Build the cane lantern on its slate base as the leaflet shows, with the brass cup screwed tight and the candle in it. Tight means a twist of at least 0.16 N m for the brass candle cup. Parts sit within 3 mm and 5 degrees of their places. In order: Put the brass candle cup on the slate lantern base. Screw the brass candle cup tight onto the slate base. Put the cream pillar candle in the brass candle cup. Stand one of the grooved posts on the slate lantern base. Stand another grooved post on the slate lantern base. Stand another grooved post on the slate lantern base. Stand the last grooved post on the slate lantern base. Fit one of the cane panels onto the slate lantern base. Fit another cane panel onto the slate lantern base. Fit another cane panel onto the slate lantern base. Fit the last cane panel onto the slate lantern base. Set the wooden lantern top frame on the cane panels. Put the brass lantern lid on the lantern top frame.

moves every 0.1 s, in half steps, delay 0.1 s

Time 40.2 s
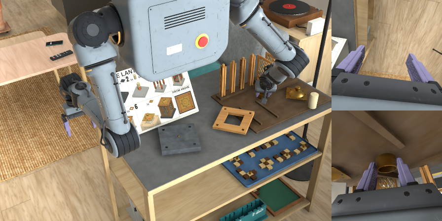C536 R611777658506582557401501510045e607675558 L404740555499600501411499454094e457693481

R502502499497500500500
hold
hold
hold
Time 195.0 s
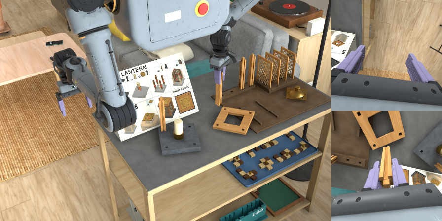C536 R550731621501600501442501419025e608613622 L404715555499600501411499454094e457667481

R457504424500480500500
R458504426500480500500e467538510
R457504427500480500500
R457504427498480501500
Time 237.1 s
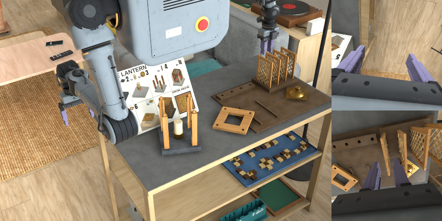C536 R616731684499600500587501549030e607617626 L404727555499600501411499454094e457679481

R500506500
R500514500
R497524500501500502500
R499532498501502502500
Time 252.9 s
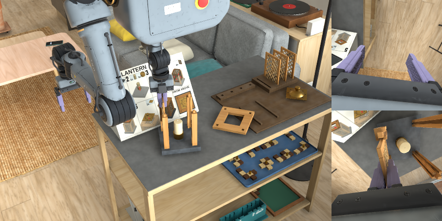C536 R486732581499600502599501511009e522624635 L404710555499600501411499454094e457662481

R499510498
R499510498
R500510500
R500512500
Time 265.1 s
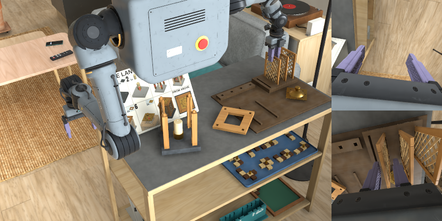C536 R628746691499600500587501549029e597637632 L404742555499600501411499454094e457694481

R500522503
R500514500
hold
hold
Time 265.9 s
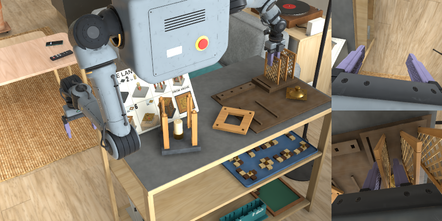C536 R628751691499600500587501549029e593643633 L404742555499600501411499454094e457694481

R500500500
R500500500500500500493
hold
hold
R500500500500500500504
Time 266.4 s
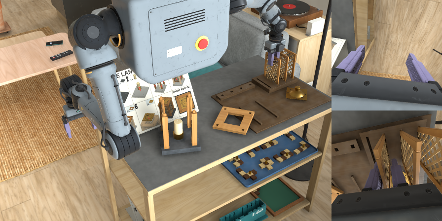C536 R628751691499600500587501549023e593643633 L404742555499600501411499454094e457694481

R500500500500500500504
R500500500500500500494
hold
hold
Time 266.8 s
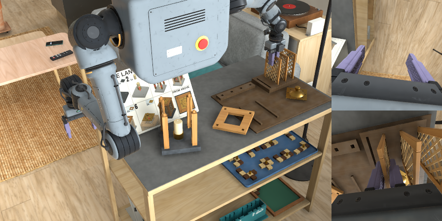C536 R628751691499600500587501549010e593643633 L404742555499600501411499454094e457694481

R500500500500500500496
hold
hold
R500500500500500500504
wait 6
R500496500 L500496500
R500486500e502486499 L500486500e500488500
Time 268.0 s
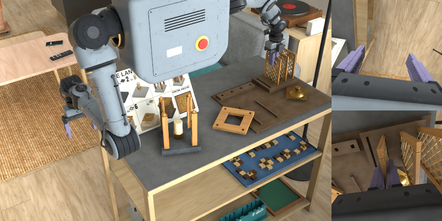C536 R628751691499600500587501549010e594642633 L404742555499600501411499454094e457694481

R500474500e500474500 L500474500e500472500
R500460500e502460499 L500462500e500462500
R500450500e509448498 L500452500e498460501
R500450500e507448500 L500452500e498460501
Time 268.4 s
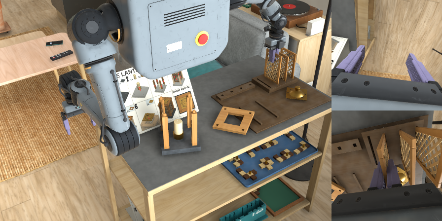C536 R628746691499600500587501549010e594637633 L404736555499600501411499454094e457689481

R500458500e502458499 L500458500e498460501
R500462500e500462500 L500462500e500460500
R500462500e500462500 L500462500e500460500
R500462500e500462500 L500462500e500460500
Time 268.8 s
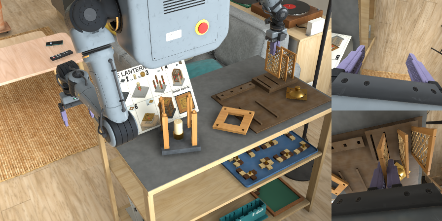C536 R628736691499600500587501549010e595627633 L404726555499600501411499454094e457681481

R500460500e502460499 L500460500e500460500
R500458500e502460499 L500460500e500460500
R500460500e500462500 L501462502e500460500
R500464500e499464498 L500462500e500460500
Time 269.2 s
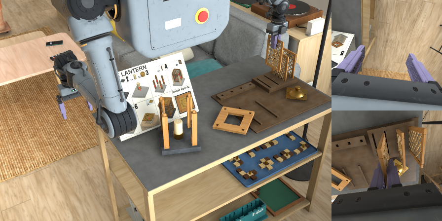C536 R628726691499600500587501549010e595618633 L404717555499600501411499454094e457672481

R500466500e497466500 L500464500e500460500
R500474500e490476500 L500474500e502460499
R500488500 L500488500
hold
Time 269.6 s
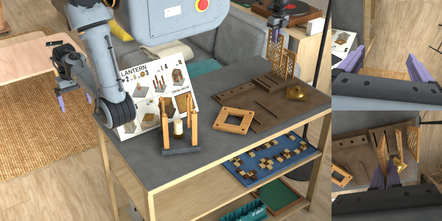C536 R628719691499600500587501549010e594610633 L404710555499600501411499454094e457663481

hold
hold
hold
R493496490500498500500 L500500500
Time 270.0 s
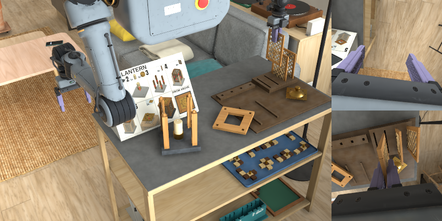C536 R628719691499600500587501549010e594610633 L404709555499600501411499454094e457662481

R483494481500494500500
R469488466500488500500
R453484453500484503500
R445480441500480503500
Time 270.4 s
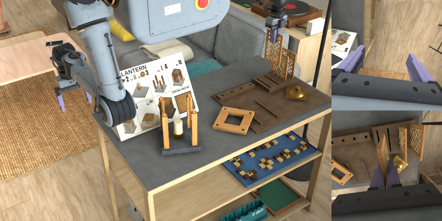C536 R624718686499600500585500553010e601603630 L404709555499600501411499454094e457662481

R440480435498478501500
R436480433498478501500
R435480432498478501500
R436480433498478501500
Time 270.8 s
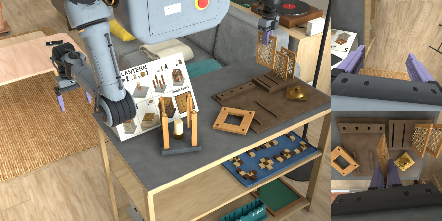C536 R611713673499600500575501566010e614592619 L404709555499600501411499454094e457662481

R436478433498478501500
R436478433498478501500
R438480432500478500500
R438480432500478500500
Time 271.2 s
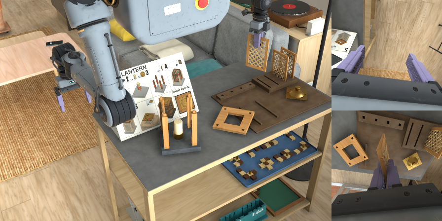C536 R597708658499600500563501578010e621588611 L404709555499600501411499454094e457662481

R438480432498478501500
R439480433498478501500
R439482433498478501500
R438482432498478501500
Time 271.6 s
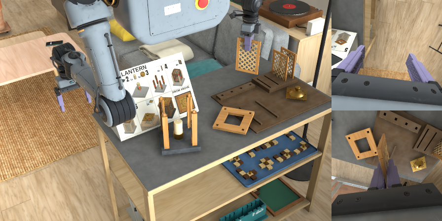C536 R583704642499600500548501588010e624586605 L404709555499600501411499454094e457662481

R437480435498476501500
R437480435500476500500
R438480432500478500500
R438484432498482501500
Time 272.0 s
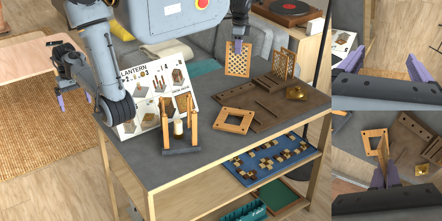C536 R569699627499600499532501595010e624586606 L404709555499600501411499454094e457662481

R434490434498484501500
R433496436500484500500
R431498437500486500500e451530568
R430500435498488501500
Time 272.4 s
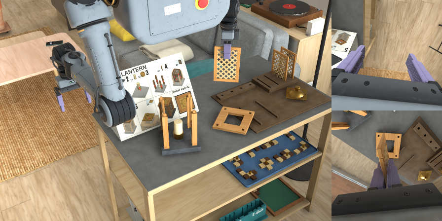C536 R555697613498600499519501598010e619590613 L404709555499600501411499454094e457662481

R431500440500488500500
R432502434499486498500
R435500439499486498500e396570562
R452500454498490501500e441588512
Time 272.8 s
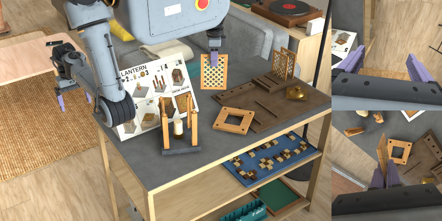C536 R540697598499600499509501600010e600599632 L404709555498600501411499454094e457663481

R471500472498496501500e481586479
R484500482500496500500e489572476
R479500483
R478502481500496500500
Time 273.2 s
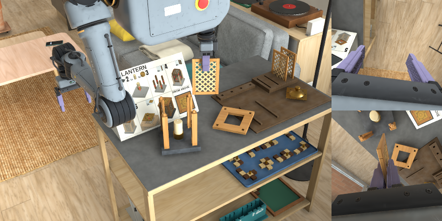C536 R532697591498600498503502600010e592616631 L404709555499600501411499454094e457663481

R478500481
R475500477500496500500
R458498462500492500500
R444498447500488500500e305486554
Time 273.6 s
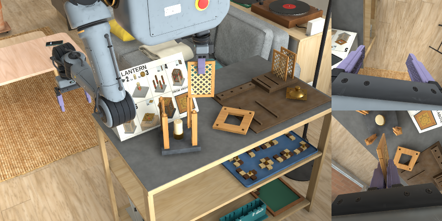C536 R527697586498600498500502600010e579621636 L404709555499600501411499454094e457663481

R435498442502488499500e285482529
R434500440499488498500e292480498
R440506448499490498500e333476482
R450512461e376474477
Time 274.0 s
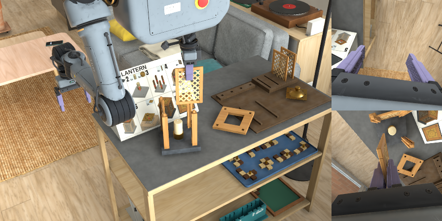C536 R513697573498600498491502600010e535617643 L404709555498600501411499454094e457662481

R462512474e424478480
R478510484e460488488
R490504493
hold
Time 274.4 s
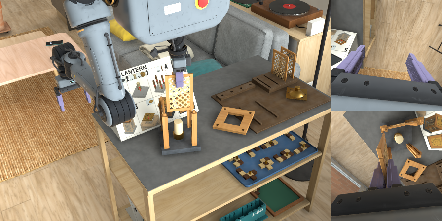C536 R504700567499600498489502599010e515613638 L404709555498600501411499454094e457662481

R500500500
hold
hold
R501500504e497492502
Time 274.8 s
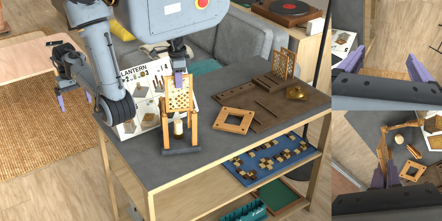C536 R504700567499600498489502599010e515613638 L404709555499600501411499454094e457662481

R500502507500498500500e494482505
R499502506e492482503
R500502503e490486500
R501506502
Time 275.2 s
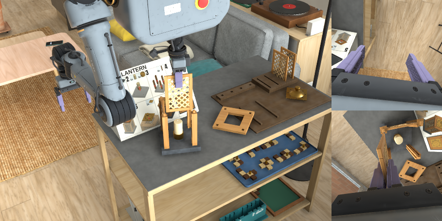C536 R504700568499600498488502599010e514610639 L404709555499600501411499454094e457662481

R500506500
R500506500
R500506500
R500506500
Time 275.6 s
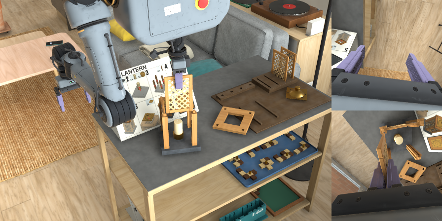C536 R504702568499600498488502599010e514610639 L404709555499600501411499454094e457663481

R500506500
R500506500
R500508500
R500508500
